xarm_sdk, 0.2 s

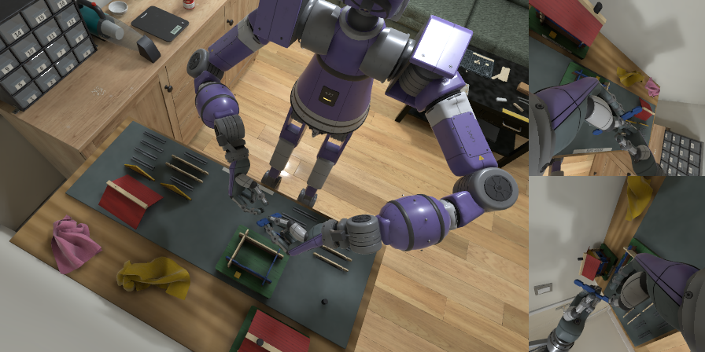R 435 -22 222, 25 97 0, 63 -17 -76, 12, tips 15 33 125, 24 60 125, 7 60 126, -10 42 58. L 473 24 244, -20 -96 -17, -67 1 74, 0, tips 15 -39 124, 24 -53 126, 6 -54 125, -10 -41 58. Base. Camera 739 54 970, -46 -13 -88, -45 89 11
right.set_servo_cartesian([435.1, -21.7, 221.7, -90.3, -40.5, -14.4])
right.set_gripper_position(102)
right.move_thumb(15.1, 33.3, 124.6)
right.move_index(24.2, 59.9, 125.5)
right.move_middle(7.1, 59.9, 125.8)
right.move_ring(-10.0, 42.1, 57.9)
left.set_servo_cartesian([472.9, 24.5, 244.1, 102.7, -40.6, -20.2])
left.set_gripper_position(0)
left.move_thumb(14.8, -38.9, 124.2)
left.move_index(24.3, -52.6, 125.9)
left.move_middle(5.8, -53.8, 124.8)
left.move_ring(-9.7, -40.9, 58.1)
base.move(0.0, 0.0, 0.0)

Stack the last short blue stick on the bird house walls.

right.set_servo_cartesian([424.8, -60.1, 212.4, -96.9, -43.4, -7.5])
right.set_gripper_position(116)
right.move_thumb(15.2, 33.4, 124.6)
right.move_index(24.3, 61.4, 125.6)
right.move_middle(7.0, 61.2, 125.9)
right.move_ring(-10.1, 40.0, 63.4)
left.set_servo_cartesian([478.0, 34.7, 236.1, 109.5, -46.1, -32.4])
left.set_gripper_position(3)
left.move_thumb(16.0, -52.5, 119.1)
left.move_index(21.9, -45.6, 123.4)
left.move_middle(5.5, -48.7, 122.4)
left.move_ring(-9.7, -41.6, 56.9)
